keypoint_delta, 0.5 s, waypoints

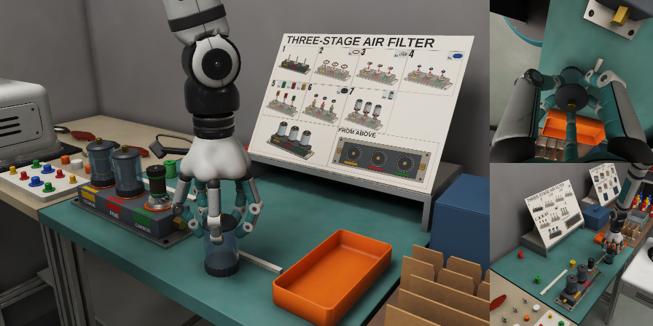R -48 316 598, 0 100 0, 96 0 28, 48, tips 0 -31 146, 30 -9 146, 18 26 146, -19 26 146, -30 -10 146. Base. Camera 391, -1 33 94, 100 3 0

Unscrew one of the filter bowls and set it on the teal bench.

R500500499495499502505499500t500499500i501500500m500501500r500501500l499500500 B500500500
